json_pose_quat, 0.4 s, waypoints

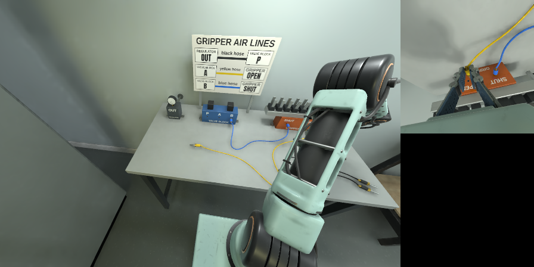R 572 -379 73, 49 2 -87, -1 100 1, 14. Base. Camera -1 146 608, 67 10 -74, 14 -99 0
{"arm": {"position": [0.572, -0.379, 0.073], "rotation": [0.251, -0.006, 0.968, 0.008], "gripper": 0.014}, "base": [0.000, 0.000, 0.000]}

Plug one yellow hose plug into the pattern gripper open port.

{"arm": {"position": [0.578, -0.377, 0.067], "rotation": [0.253, -0.004, 0.967, 0.006], "gripper": 0.000}}
